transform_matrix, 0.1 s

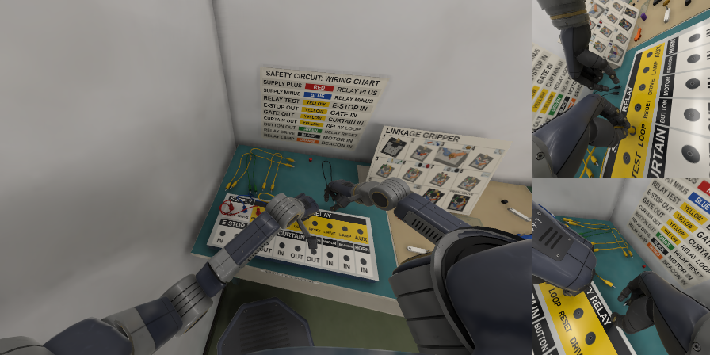R 414 -309 104, -2 13 -99, 99 14 0, 12, tips 15 27 124, 15 66 126, 6 43 74, -10 40 66, -22 39 59. L 393 -202 78, 18 4 -98, -38 92 -3, 0, tips 14 -42 124, 24 -50 125, 5 -47 123, -10 -41 58, -21 -40 53. Base. Head -11 52. Camera 103 -15 708, 61 -12 -78, -19 -98 0
right matrix: -0.140 0.990 -0.019 0.414 0.982 0.141 0.125 -0.309 0.127 -0.001 -0.992 0.104; gripper: 0.012; thumb: 0.015 0.027 0.124; index: 0.015 0.066 0.126; middle: 0.006 0.043 0.074; ring: -0.010 0.040 0.066; little: -0.022 0.039 0.059
left matrix: -0.905 -0.384 0.180 0.393 -0.383 0.923 0.044 -0.202 -0.183 -0.029 -0.983 0.078; gripper: 0.000; thumb: 0.014 -0.042 0.124; index: 0.024 -0.050 0.125; middle: 0.005 -0.047 0.123; ring: -0.010 -0.041 0.058; little: -0.021 -0.040 0.053
base: 0.000 0.000 0.000
head: -0.192 0.899

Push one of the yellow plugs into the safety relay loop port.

right matrix: -0.140 0.990 -0.020 0.415 0.982 0.141 0.126 -0.310 0.128 -0.002 -0.992 0.104; gripper: 0.011; little: -0.021 0.039 0.059
left matrix: -0.908 -0.385 0.167 0.391 -0.380 0.923 0.062 -0.199 -0.178 -0.007 -0.984 0.062; thumb: 0.016 -0.049 0.122; index: 0.022 -0.047 0.124; middle: 0.006 -0.048 0.123; ring: -0.011 -0.041 0.058
head: -0.190 0.898
